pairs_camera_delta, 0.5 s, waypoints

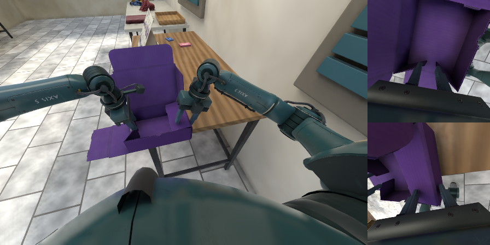R 4 -7 529, -33 69 65, 91 6 41, 51. L -198 2 527, 11 53 84, 28 79 -54, 33. Base. Head -14 49. Camera 1254, 0 -66 -75

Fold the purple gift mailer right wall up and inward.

R: position x=+3 y=+19 z=+26 rotation rx=+4.8 ry=+13.2 rz=-11.4 grip=-19 | L: position x=-1 y=+6 z=+4 rotation rx=-0.6 ry=-0.1 rz=+0.1 grip=+1 | base forward=+0 left=+0 turn_left=+0.0
